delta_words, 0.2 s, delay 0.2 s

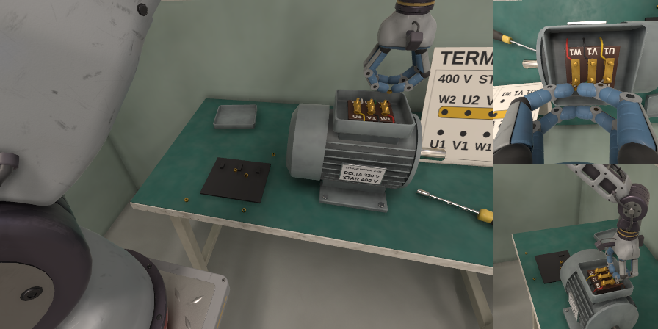R 285 283 522, 0 100 0, -97 0 26, 4, tips 18 -10 130, 18 10 131, -18 7 129, -18 -6 129. Base. Camera 535, -5 68 73, 100 7 0

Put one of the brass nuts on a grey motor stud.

R down 10 away 1 close 4t500503498i500495497m500496498r500503498 B500500500
